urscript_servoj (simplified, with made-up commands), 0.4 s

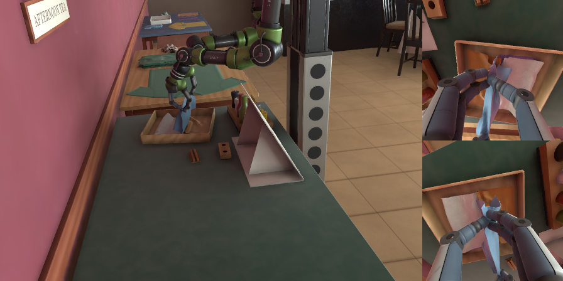R joints -12 -16 107 -18 -60 -148, 396 -181 146, -9 2 -100, -96 27 9, 0, tips 0 -14 144, 12 -2 144, -12 -3 145. L joints -33 0 91 -15 -59 -153, 444 3 142, -10 2 -100, 98 -18 -10, 0, tips 0 -1 143, 12 -16 144, -12 -11 146. Torso joints 840. Base. Camera 450 1635 743, -7 -90 -42, -99 11 -7
right: servoj([-0.2058, -0.2840, 1.8601, -0.3139, -1.0505, -2.5843])
right: rq_move(255)
right: set_thumb([0.000, -0.014, 0.144])
right: set_index([0.012, -0.002, 0.144])
right: set_middle([-0.012, -0.003, 0.145])
left: servoj([-0.5836, -0.0072, 1.5849, -0.2579, -1.0282, -2.6699])
left: rq_move(255)
left: set_thumb([0.000, -0.001, 0.143])
left: set_index([0.012, -0.016, 0.144])
left: set_middle([-0.012, -0.011, 0.146])
set_torso([0.840])
set_base([0.000, 0.000, 0.0000])

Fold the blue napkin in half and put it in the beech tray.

right: servoj([-0.1840, -0.2422, 1.8910, -0.3052, -1.0669, -2.6230])
right: set_thumb([0.000, 0.000, 0.138])
right: set_index([0.012, -0.011, 0.140])
right: set_middle([-0.012, -0.014, 0.139])
left: servoj([-0.5599, 0.0295, 1.6045, -0.2678, -1.0373, -2.6919])
left: set_thumb([0.000, -0.014, 0.135])
left: set_index([0.012, -0.013, 0.143])
left: set_middle([-0.012, 0.006, 0.139])
